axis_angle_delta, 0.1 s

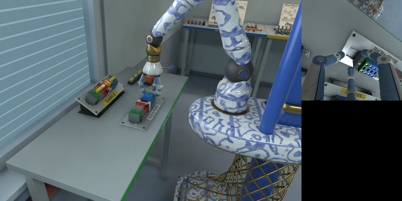R 419 -37 50, -1 3 -100, 11 99 3, 50, tips 0 -29 147, 32 17 148, -31 15 148. Base. Camera 217 919 551, 18 -85 -49, -97 -23 4

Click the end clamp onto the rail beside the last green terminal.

position: 0.2 -0.6 1.7; gripper: 5.5; thumb: 0.0 -0.4 0.0; index: 0.2 0.2 0.0; middle: -0.2 0.2 0.0
